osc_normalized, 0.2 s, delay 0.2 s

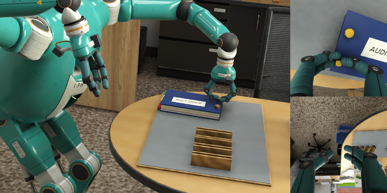R 414 -395 1033, 36 8 -93, -25 97 -1, 27, tips 0 -23 146, 12 21 147, -12 21 147. L 575 259 779, 0 0 -100, -91 -42 0, 4, tips 0 13 125, 12 -3 130, -12 -14 131. Base. Camera 971 -1397 1521, -36 84 -40, 91 42 6

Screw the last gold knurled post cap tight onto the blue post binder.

[0.000, 0.000, 0.000, 0.000, 0.000, 0.000, 0.58, 0.000, 0.000, 0.000, 0.000, 0.000, 0.000, 0.000, 0.000, 0.000, 0.001, 0.000, 0.004, -0.011, -0.003, -0.239, 1.00, 0.000, -0.010, 0.002, 0.000, 0.005, 0.009, 0.000, 0.006, 0.000, 0.000, 0.000, 0.000]
